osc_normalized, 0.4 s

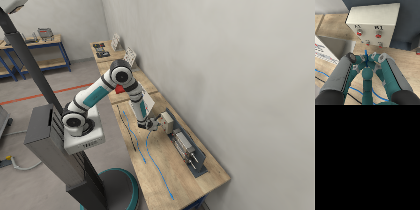R 561 34 172, 54 39 -74, -48 -58 -66, 13, tips 0 -16 147, 16 -6 147, 6 4 145, 12 -17 93, -10 -5 144. Base. Camera 223 -696 1090, 33 68 -65, 90 -43 1

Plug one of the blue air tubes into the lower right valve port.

[-0.043, -0.045, -0.193, 0.217, 0.199, -0.242, 0.85, 0.000, 0.000, 0.000, 0.000, 0.000, 0.000, 0.000, 0.000, 0.000, 0.000, 0.000, 0.000, 0.000, 0.000, 0.000, 0.000, 0.000, 0.000]
